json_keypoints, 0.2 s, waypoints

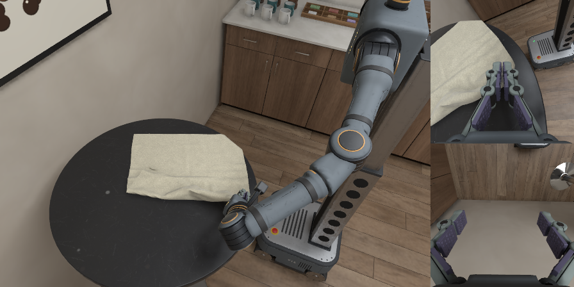R 403 -336 1417, 0 0 -100, 0 100 0, 106. L 300 571 1153, 12 -81 -57, -94 9 -34, 2. Camera 223 1088 1908, 22 -65 -73, -93 -38 5
{"right": {"points": [402.9, -335.8, 1537.2, 402.7, -399.0, 1417.4, 402.6, -273.1, 1417.1]}, "left": {"points": [284.7, 668.5, 1221.6, 289.2, 572.3, 1149.1, 309.9, 570.3, 1156.5]}}

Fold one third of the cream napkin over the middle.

{"right": {"points": [401.8, -336.0, 1537.5, 401.7, -399.1, 1417.6, 401.7, -273.1, 1417.4]}, "left": {"points": [284.2, 668.6, 1222.3, 286.5, 573.4, 1148.4, 308.5, 570.8, 1156.1]}}
